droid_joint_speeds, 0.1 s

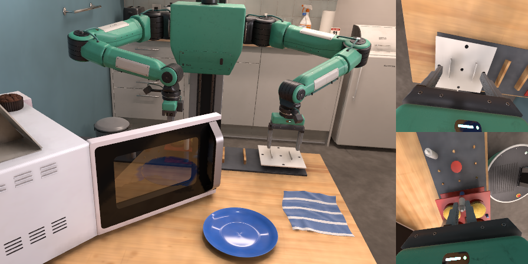R joints 83 32 -98 109 -100 81 -12, 516 -93 107, 0 0 -100, -100 -1 0, 17. L joints 82 61 -101 111 -101 74 -128, 520 327 76, 1 -1 -100, 1 -100 1, 94. Torso joints 603. Base. Camera 1708 94 634, -91 -7 -41, -9 100 4

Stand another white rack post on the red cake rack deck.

[-0.04, -0.01, -0.02, -0.03, -0.04, -0.03, -0.01, 1.00, 0.00, 0.00, 0.00, 0.00, 0.00, 0.00, 0.00, 0.15, 0.000, 0.000, 0.000, 0.00]
